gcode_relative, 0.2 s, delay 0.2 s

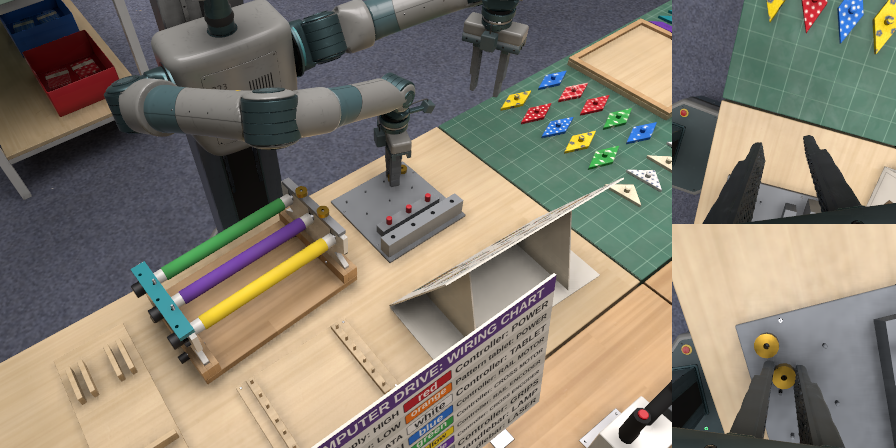R 372 260 870, 0 0 -100, 96 -29 0, 23. L 397 499 1059, 0 0 -100, 87 50 0, 45. Base. Camera 1224 -318 1902, -58 28 -76, 49 87 -6

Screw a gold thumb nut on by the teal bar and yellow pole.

T1 G91 G1 X0.1 Y-1.2 Z12.5 A-0.1 B0.1 C0.3 S0.2
